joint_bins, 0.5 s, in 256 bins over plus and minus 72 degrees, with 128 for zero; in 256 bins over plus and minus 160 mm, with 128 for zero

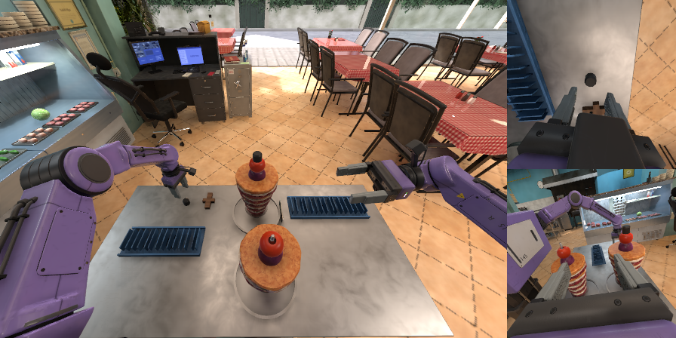R joints 160 94 23 112 11 -85 122, 415 -244 387, -1 99 -17, 100 1 0, 80. L joints 113 17 9 63 -3 -60 91, 616 335 102, 0 0 -100, 96 -26 0, 53. Torso joints 783. Base. Head 0 45. Camera 131 0 722, 71 0 -70, 0 -100 0

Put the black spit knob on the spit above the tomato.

128 128 128 128 128 128 128 218 114 127 129 120 128 135 124 128 128 128 128 128 128 128
